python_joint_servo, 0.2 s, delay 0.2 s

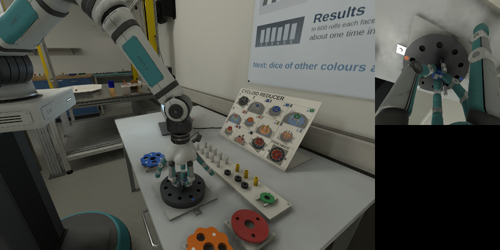R joints 25 51 96 0 33 82, 563 -237 55, 0 0 -100, -30 -96 0, 20, tips 0 -18 146, 100 -32 140, 11 15 146, -11 14 146, -90 -29 145. Torso joints 671. Base. Camera 464 -688 436, 24 90 -37, 96 -27 -3
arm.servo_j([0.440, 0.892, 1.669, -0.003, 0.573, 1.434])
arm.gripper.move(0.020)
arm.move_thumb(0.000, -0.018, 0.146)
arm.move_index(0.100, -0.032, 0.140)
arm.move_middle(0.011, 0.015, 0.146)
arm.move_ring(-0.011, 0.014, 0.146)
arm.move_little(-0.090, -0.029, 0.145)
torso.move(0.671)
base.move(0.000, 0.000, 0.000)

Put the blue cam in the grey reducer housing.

arm.servo_j([0.439, 0.912, 1.663, -0.003, 0.557, 1.435])
arm.gripper.move(0.022)
arm.move_thumb(0.000, -0.019, 0.146)
arm.move_middle(0.011, 0.016, 0.146)
arm.move_ring(-0.011, 0.015, 0.146)
